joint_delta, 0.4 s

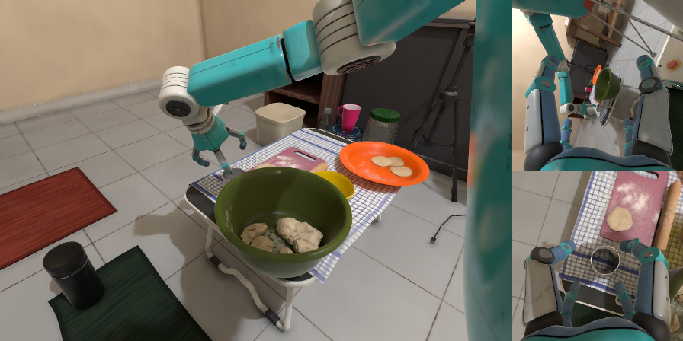R joints 62 46 -59 71 35 -85 -108, 588 -406 368, 13 -50 -85, -85 39 -36, 84, tips 0 -49 123, 48 0 123, 0 48 123, -49 0 123. L joints 70 68 -88 116 -8 38 124, 330 90 553, -32 -93 -18, -85 36 -37, 126, tips 0 73 123, 73 0 123, 0 -73 123, -73 0 123. Torso joints 99. Head -46 34. Camera 145 -64 697, 58 -59 -56, -72 -70 0

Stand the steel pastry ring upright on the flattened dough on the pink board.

R491496485493480525489501i500500500m500500500 L500500500499500501500500 E500500
